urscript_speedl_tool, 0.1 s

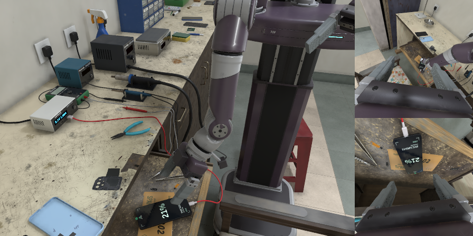R -22 587 499, -55 82 -18, 32 0 -95, 94. L 298 196 482, -72 56 -41, -52 -6 85, 94. Camera 1437, 0 58 82, 100 1 0

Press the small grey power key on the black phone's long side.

speedl(in_tool([0.012, -0.004, -0.061, 0.00, 0.00, 0.00]), a=5) # right
rq_move(1) # right
speedl(in_tool([0.000, 0.000, 0.000, 0.00, 0.00, 0.00]), a=5) # left
rq_move(0) # left
